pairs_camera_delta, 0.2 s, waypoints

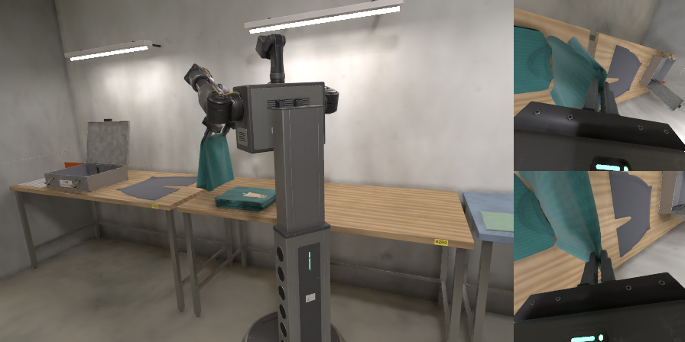R -212 -240 2110, -47 77 44, -77 -60 23, 7. L -301 -194 1933, -46 77 44, -77 -60 23, 7. Base. Camera 646, -6 -97 -23

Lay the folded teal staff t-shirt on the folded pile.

R: position x=+1 y=+3 z=+0 rotation rx=+0.0 ry=+0.0 rz=+0.0 grip=-1 | L: position x=+1 y=+3 z=+0 rotation rx=+0.1 ry=-0.1 rz=+0.0 grip=-1 | base forward=+0 left=+0 turn_left=+0.0
